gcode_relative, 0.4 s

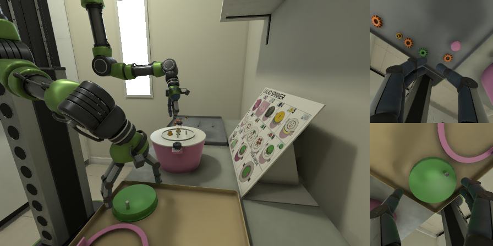R 510 -258 50, 0 0 -100, -64 -77 0, 116, tips 0 -67 145, 12 66 147, -12 66 147. L 458 232 120, -7 10 -99, 56 -82 -12, 18, tips 0 19 145, 12 -17 147, -12 -17 147. Base. Camera 727 -580 336, -24 93 -29, 97 25 -1

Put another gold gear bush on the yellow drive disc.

T1 G91 G1 X0.0 Y0.0 Z0.0 A0.0 B0.0 C0.0 S115.7
T2 G91 G1 X-21.7 Y80.7 Z-34.2 A0.2 B0.3 C13.3 S18.3
